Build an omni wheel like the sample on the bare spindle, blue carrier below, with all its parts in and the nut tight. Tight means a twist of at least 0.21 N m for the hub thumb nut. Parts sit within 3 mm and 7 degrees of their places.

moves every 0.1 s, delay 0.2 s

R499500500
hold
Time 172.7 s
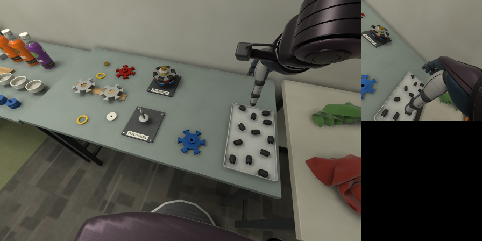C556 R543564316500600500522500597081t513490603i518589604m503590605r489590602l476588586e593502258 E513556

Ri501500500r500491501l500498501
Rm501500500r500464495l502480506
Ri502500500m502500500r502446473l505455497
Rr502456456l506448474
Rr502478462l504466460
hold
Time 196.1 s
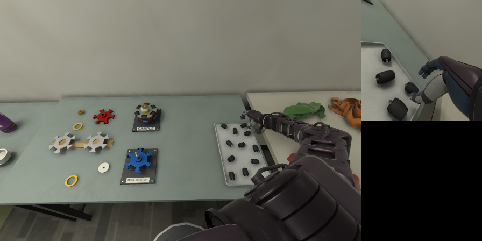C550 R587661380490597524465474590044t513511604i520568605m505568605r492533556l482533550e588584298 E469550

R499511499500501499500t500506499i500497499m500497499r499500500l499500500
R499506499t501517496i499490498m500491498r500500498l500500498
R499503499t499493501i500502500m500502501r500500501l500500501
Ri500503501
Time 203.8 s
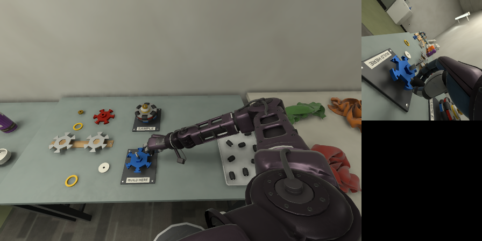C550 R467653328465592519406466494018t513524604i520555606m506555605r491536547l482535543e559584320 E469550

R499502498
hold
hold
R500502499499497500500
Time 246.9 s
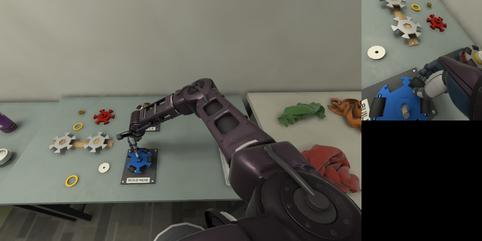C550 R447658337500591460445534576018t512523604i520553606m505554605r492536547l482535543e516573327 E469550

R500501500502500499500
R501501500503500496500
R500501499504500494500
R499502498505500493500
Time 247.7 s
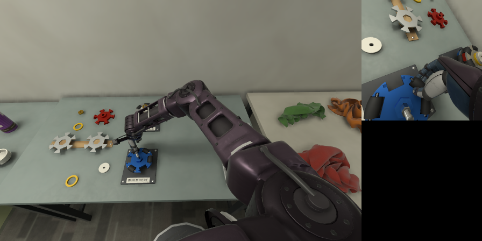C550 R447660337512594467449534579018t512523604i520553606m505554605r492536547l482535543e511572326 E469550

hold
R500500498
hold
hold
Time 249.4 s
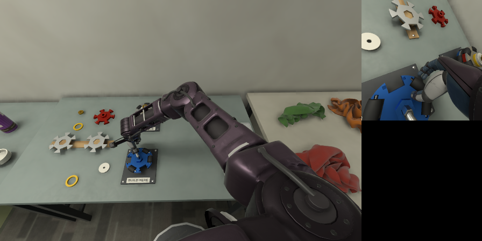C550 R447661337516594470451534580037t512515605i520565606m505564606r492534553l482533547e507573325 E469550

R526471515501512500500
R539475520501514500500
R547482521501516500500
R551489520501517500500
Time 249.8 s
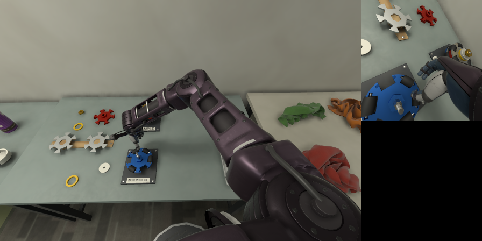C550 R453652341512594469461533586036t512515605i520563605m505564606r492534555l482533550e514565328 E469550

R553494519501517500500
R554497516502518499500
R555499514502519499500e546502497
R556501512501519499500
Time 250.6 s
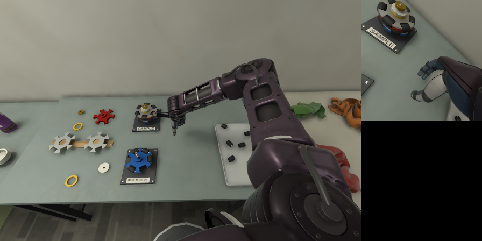C550 R496646356496596471509529595036t512515605i520564605m505564606r492534555l482533550e550559329 E469550

R557503501501520499500
R555505499501518499500e536504481
R555508496501518498500
R555510494501518498500
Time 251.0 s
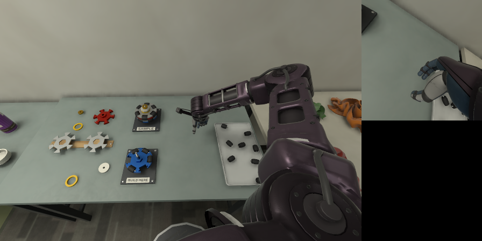C550 R524648358488596476540527588036t512515605i520564605m505564606r492534555l482533550e571560321 E469550

R555512491501517499500
R552514488501516499500
R548516486501516498500
R538518487501514498500
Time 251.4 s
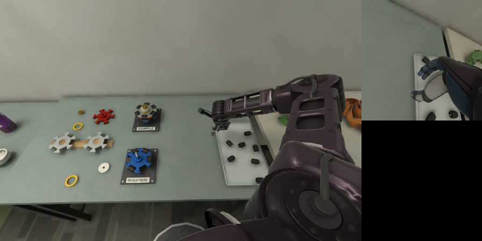C550 R544652357485597480559525577036t512515605i520564605m505564606r492534555l482533550e580561315 E469550

R524519491501512499500
R512515495501508499500
hold
hold
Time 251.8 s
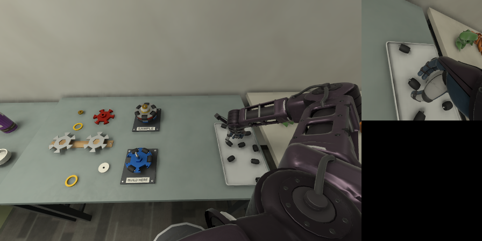C550 R560659352483597485574523563036t512515605i520564605m505564606r492534555l482533550e585562311 E469550

R499499499
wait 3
R498500500
hold
hold
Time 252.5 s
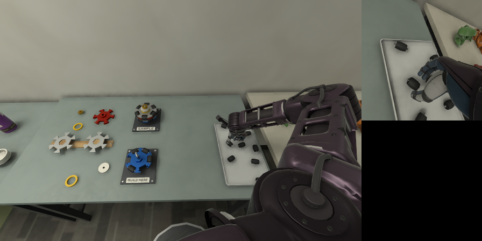C550 R562661352483598486576522561036t512515605i520564605m505564606r492534555l482533550e584563311 E469550

hold
R500506500499501500500
R501513500
R500514500
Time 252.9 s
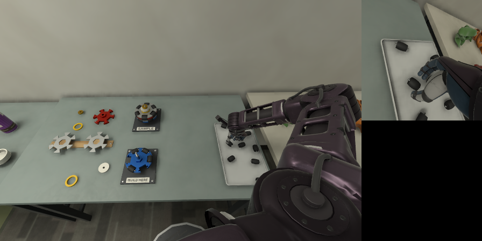C550 R561662352483597486576522561036t512515605i520564605m505564606r492534555l482533550e584563311 E469550

R500510500
R499506499
R500503499
hold
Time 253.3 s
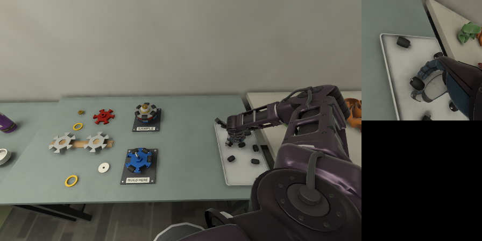C550 R562667352482597485577523560036t512515605i520564605m505564606r492534555l482533550e581566313 E469550

hold
R499500499
hold
Rt500505500i500496500m500494500
hold
Rt500505500i500496501m500494500
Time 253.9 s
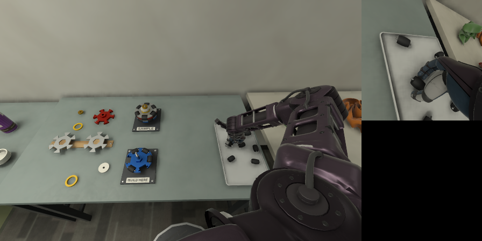C550 R562668352483597485577523560036t512515605i520563605m505563606r492534555l482533550e581566314 E469550

Rt500505500i500496501m500494500
Rt500504500i500495500m500494500
Rt500505500i500493500m500494500
Rt500500499i500493500m500499500
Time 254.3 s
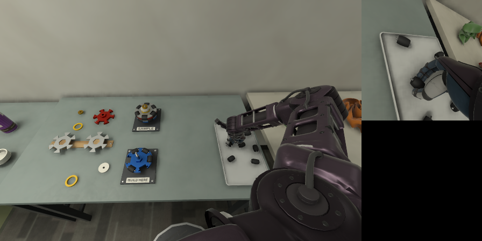C550 R562668352483597485577523560022t513521605i520557606m505555606r492534555l482533550e581566314 E469550

Ri500494500m500500499
Rt500507498i499497499m500496498
Rt501514497i499496498m500493497r500500498l500500498
Rt502519495i498494497m500491497
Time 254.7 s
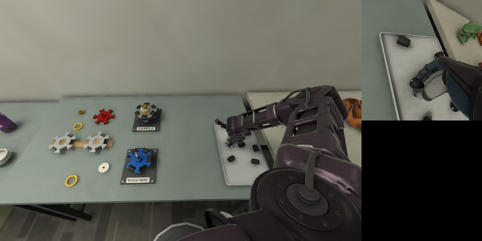C550 R562668352483597485577523560020t512520604i521553606m505553605r492534555l482533550e581566314 E469550

Rr500500497l501500498
Rl501500498
Rt502516496m499492497r500500498
Rr500500498l500500498
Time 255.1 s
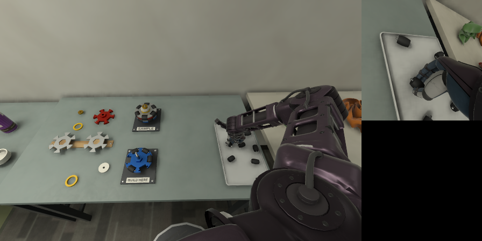C550 R562668352483597485577523560018t512523604i520553605m506553605r492534553l483533548e581566314 E469550

R499499500
R499493499r500500498l500500498
R500487499
R500486499r500500498l500501498
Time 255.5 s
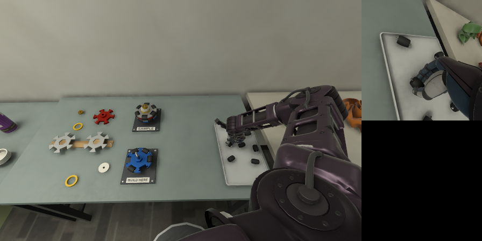C550 R562667352483597485577523560018t513523604i519554605m505553605r492534551l482533546e581566314 E469550

R499488499
R500492499
Rt501515496r500501499l500501499
hold
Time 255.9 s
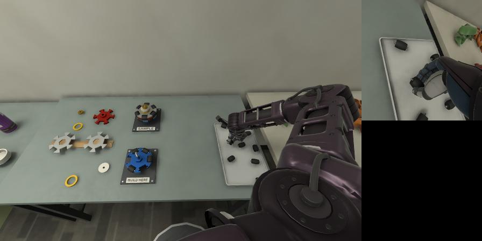C550 R562662352483597486577523560018t513523604i519554605m505553605r492534549l482534544e584564312 E469550

hold
hold
Rr499501499
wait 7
R490494496499508500500
R480488492497515500500t500515496i500493498r500501500
R468487489497518500500
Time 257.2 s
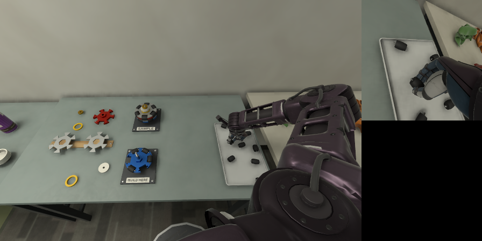C550 R562662352483597485577523560018t513523605i519554605m505553605r491535547l482535543e584564311 E469550

R459489486497519500500
R455491484496519500500
R454492483496518500500
R454492483496518500500e471503518
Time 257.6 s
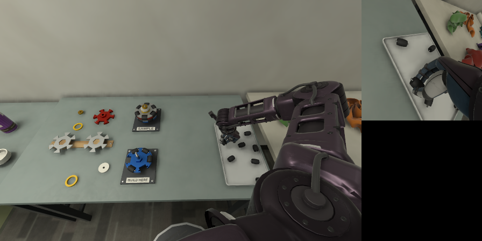C550 R550657348479597487589525538018t512523605i521553605m505553605r491536547l482535543e580564315 E469550

R454492483496518501500e468496519
R453492483496519501500e463493520
R454493483497519501500e464493517
R454494483497519502500e465494514
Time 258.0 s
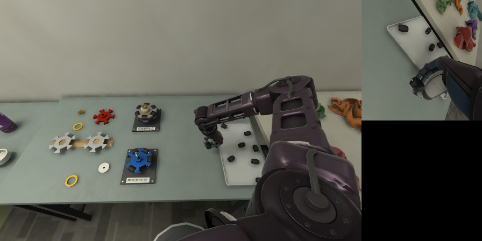C550 R530654341475596488596527512018t512523605i521553605m505553605r491536547l482535543e568565322 E469550

R455495482497519502500e469500510
R455496483497518502500e469503508
R454496483497518503500e468499507
R453496483497518503500e467497506
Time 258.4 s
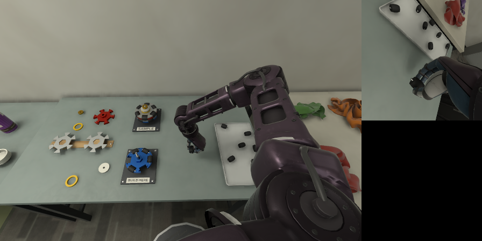C550 R511652334470595492594528484018t512523605i521553605m505553605r491536547l482535543e553563329 E469550

R454496482498519503500
R454496482498519503500
R453496481498518504500
R453499482498518504500
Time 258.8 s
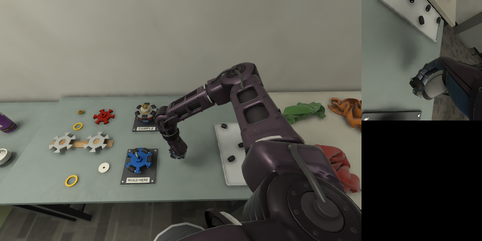C550 R489650326464593498583531454018t512523605i521553605m505553605r491536547l482535543e536564331 E469550

R454502482498519503500t502515496m500491496
R459505483499519503500
R465508484500518504500
R476511489500516504500
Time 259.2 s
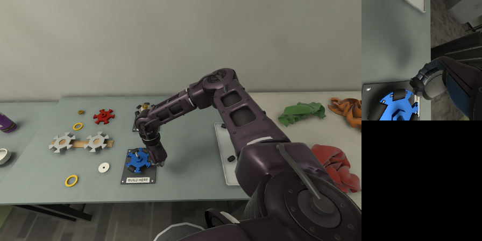C550 R472649319461592505569532435018t512523605i521553605m505553605r491536547l482535543e527567330 E469550

R487513494500514503500
R496509498500508502500
R499504498500503501500
R500500499
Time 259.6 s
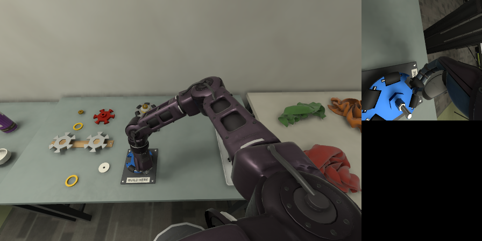C550 R461655315460590514548534420018t513523605i521553605m506552605r491536547l482535543e521573328 E469550

hold
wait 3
R501499499
hold
R500500499
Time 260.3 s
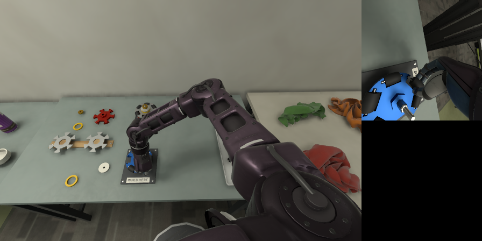C550 R461655315459590515547535419018t513523605i521553605m506552605r491536547l482535543e521573328 E469550

hold
hold
R500503498499501500500
R500506498499501501500
R500506498
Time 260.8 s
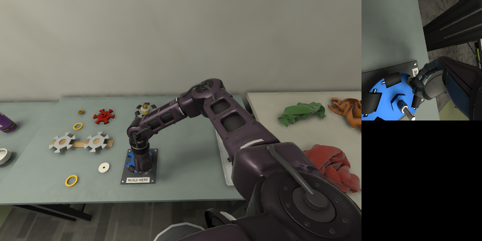C550 R461655315459590515547535419018t513523605i521553605m506552605r491536547l482535543e521573328 E469550

R500505499
R501503500501500498500
R501502500502500496500
R500501499503500494500
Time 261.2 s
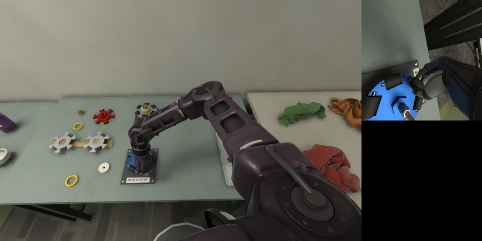C550 R461657315458590514546534418018t513523605i521553605m506552605r491536547l482535543e521575328 E469550

R499502499505500493500
R497503498506500491500
R497504497507500490500
R497504497505500493500
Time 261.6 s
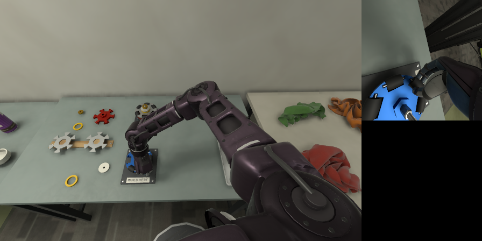C550 R462659315466592518549534420018t513523605i521553605m506552605r491536547l482535543e517574327 E469550

R497503497
hold
hold
hold
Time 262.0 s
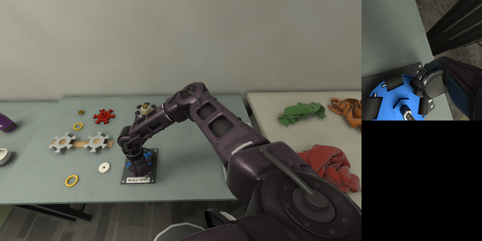C550 R461660315475594524552534422018t513523605i521553605m506552605r491536547l482535543e511574326 E469550

hold
Rt501511497i499495499m499493497
R499499499t500504499i500498499m500498499
Rt500499500i500501500m500501500
Rt500497500i500503500m500503500
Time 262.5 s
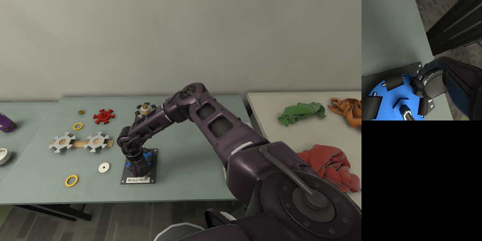C550 R461660315474594524552534422018t513523605i521553606m506552605r491536547l482535543e511574325 E469550

Rt500495500i500505500m500505500
Rt500491500i499510500m500511500r500498502l500500502
R500499499t500494500i499508500m500509500r500499503l500499503
Rt500497500i499505500m500505500r500498506l501497504
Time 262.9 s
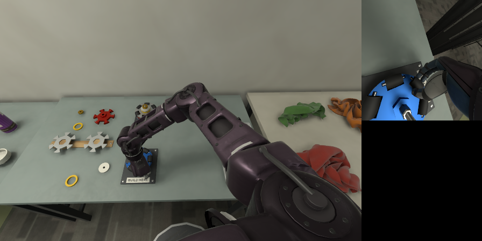C550 R461660315474594524552534422029t513518605i521559606m506558605r491536548l482535543e511574325 E469550

Ri500501500l501499504
Rr500500503l500500503
R500498499m499500500r500500502l500500502
R502491498r500500502
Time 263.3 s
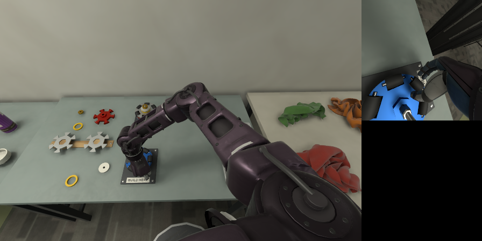C550 R461660315474594524552534422037t513514605i520564606m506564605r491534553l482533548e511574326 E469550

R507484498500501499500l500500501
R522482501499502499500l500500501
R537484504499504499500
R548487505498505498500
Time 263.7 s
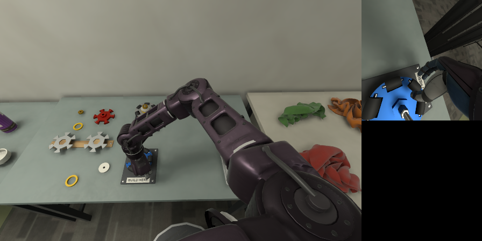C550 R463656315475594524552534422037t513514605i520564606m505564605r491534555l482533549e513571327 E469550

R551490505497506497500
R553493504497508497500
R554495503497509497500
R555497504496510497500
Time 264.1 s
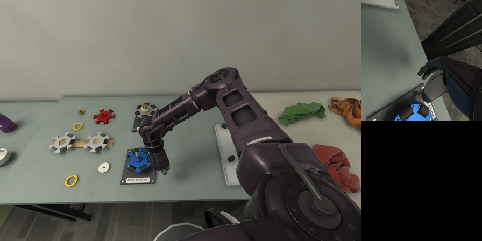C550 R483651317479595523546530417037t513514605i520564606m505564605r491534555l482533550e530566331 E469550

R555498505495511497500
R554499504495511496500
R552500504495512496500
R551501504495512497500
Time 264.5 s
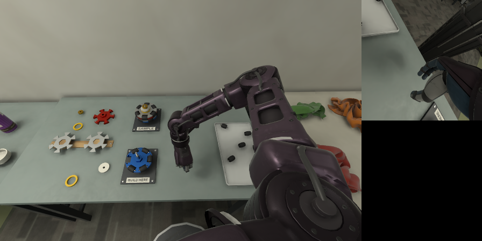C550 R507650319486597520534524409037t513514605i520564606m505564605r491534555l482533550e552563329 E469550

R551501505495512497500e538494482
R553501505495512497500e536494480
R553502506495512498500e533496479
R555503506495512498500
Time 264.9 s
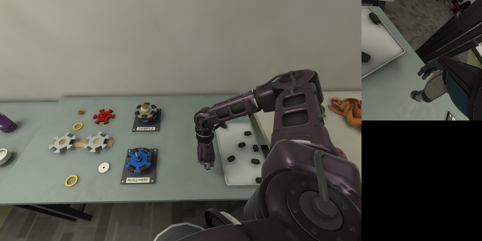C550 R529650322493599515518515403037t513514605i520564606m505564605r491534555l482533550e570561322 E469550

R555503505495511498500
R554505505495510498500
R553506506496509498500
R553507506496508498500
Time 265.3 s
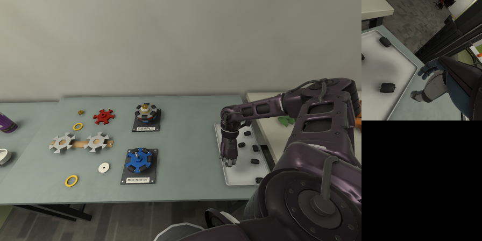C550 R553652324497600507501507400037t513514605i520564606m505564605r491534555l482533550e583561313 E469550

R553508506497508499500
R549511505497506499500
R542514503498504499500
R528516502499503499500
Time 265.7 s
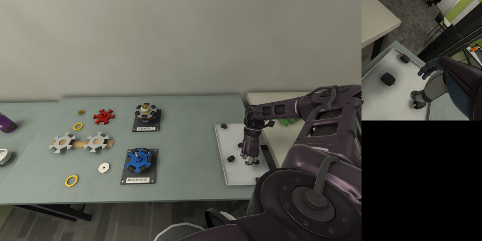C550 R576655327499600502489502401037t513514605i520564606m505564605r491534555l482533550e588562308 E469550

R515515502
R505509501
R501503499
hold
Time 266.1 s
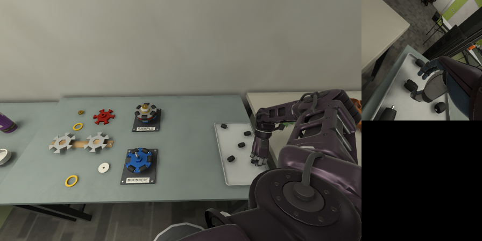C550 R587662328499600500485500401037t513514605i520564606m505564605r491534555l482533550e585566310 E469550

hold
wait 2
R498499500
hold
hold
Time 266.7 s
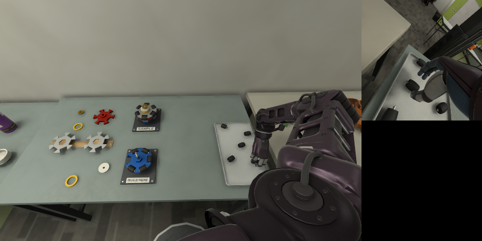C550 R587662328500600500485500401037t513514605i520564606m505564605r491534555l482533550e584567310 E469550

hold
R500506499
R500512499
R500512499
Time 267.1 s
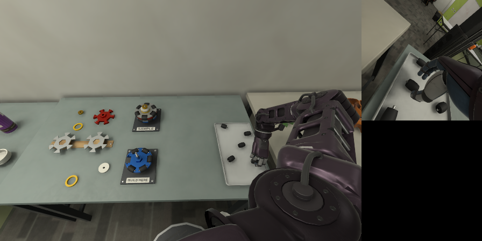C550 R587663328500600500485500401037t513514605i520564606m505564605r491534555l482533550e584567310 E469550

R500510499
R500507499
R500504499
hold
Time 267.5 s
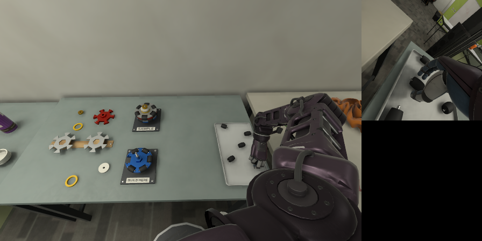C550 R587668328500600500485500401037t513514605i520564606m505564605r491534555l482533550e581572312 E469550

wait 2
Rt500505500i500494500m500495500
hold
Rt500505500i500494500m500495500
Rt500505500i500494500m500495500
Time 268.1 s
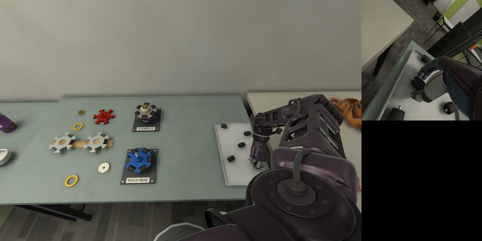C550 R587668328500600500485500401035t513515605i520563606m505563605r491534555l482533550e581572312 E469550

Rt500505500i500494500m500495500
Rt500505500i500494500m500495500
Rt499500500i500498500m500494500
Rt500503499i499497499m500498499
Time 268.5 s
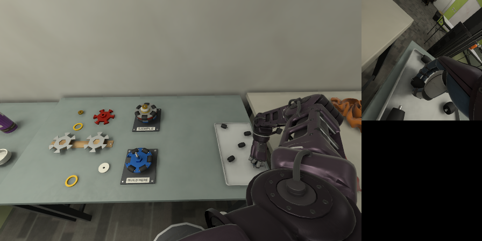C550 R587668328500600500485500401022t513521605i520555606m505556606r491534555l482533550e581572312 E469550

Rt501510497i499495498m500497498r500500499l501500499
Rt501517495i499493497m500495497r500500497l501500498
Rt501517495i499492497m500494497
Rl501500498
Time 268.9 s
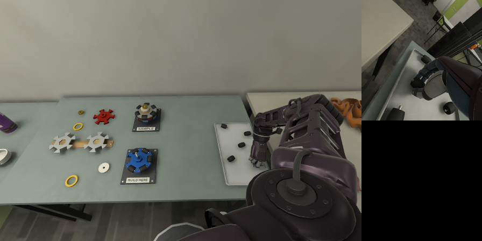C550 R587668328500600500485500401019t513522605i520553605m505554605r491534555l482533549e581572312 E469550

Rt502515496m500493497r500500498l501500498
Rr500500498
Rr500500498l500500498
R499496499
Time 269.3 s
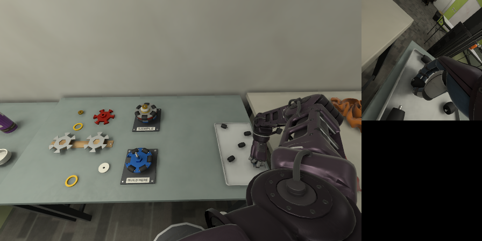C550 R587668328500600500485500401018t512523604i520553605m505554605r492534552l483533547e581572312 E469550

R499490499r500500498l500500498
R499486499
R498486500
R498489500r500501498l500501499
